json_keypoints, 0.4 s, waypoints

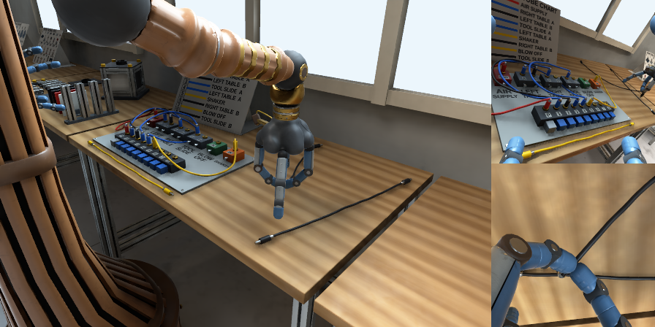R 364 -534 77, 0 0 -100, 59 -81 0, 0, tips 0 -9 166, 121 0 175, 0 9 166, -121 0 175. L 122 296 245, 84 -55 2, -19 -26 95, 195, tips 0 110 179, 110 0 179, 0 -109 179, -109 0 179. Camera -220 -1006 505, 63 64 -44, 72 -70 0
{"right": {"points": [364.3, -534.1, 197.5, 358.4, -526.1, 77.5, 370.2, -542.2, 77.5], "thumb": [0.0, -8.7, 165.7], "index": [121.5, -0.1, 174.5], "middle": [0.2, 8.9, 166.0], "ring": [-121.2, 0.0, 174.6]}, "left": {"points": [21.4, 361.3, 242.8, 101.5, 267.2, 346.5, 142.3, 324.1, 142.8], "thumb": [0.0, 109.8, 178.6], "index": [110.1, 0.0, 178.6], "middle": [0.0, -109.4, 179.4], "ring": [-109.3, 0.0, 179.3]}}

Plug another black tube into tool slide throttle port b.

{"right": {"points": [364.3, -534.1, 197.5, 358.4, -526.0, 77.5, 370.3, -542.3, 77.5], "thumb": [0.0, -2.1, 160.5], "index": [121.1, -0.1, 174.8], "middle": [0.2, -0.7, 159.6], "ring": [-121.3, 0.0, 174.6]}, "left": {"points": [21.5, 361.2, 242.8, 101.6, 267.4, 346.6, 142.2, 323.9, 142.7], "thumb": [0.0, 110.3, 178.7], "index": [110.2, 0.0, 178.5], "middle": [0.0, -109.8, 179.2], "ring": [-109.9, 0.0, 179.5]}}
